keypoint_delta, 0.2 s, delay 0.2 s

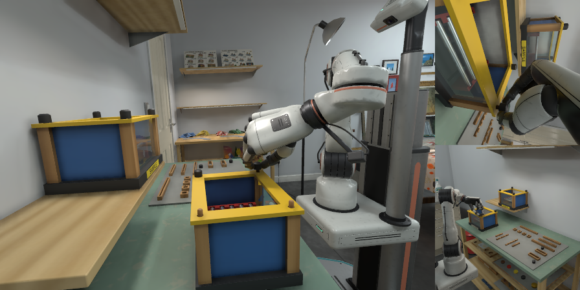R 102 163 577, -11 65 75, -99 -4 -11, 6, tips 22 46 176, 22 83 178, 9 64 89, -14 60 80, -31 60 72. Base. Camera 342, -1 18 98, 100 5 0

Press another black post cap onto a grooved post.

R500502500493501499506501501t501512497i501491498m500500500r499501499l501500500 B500500500
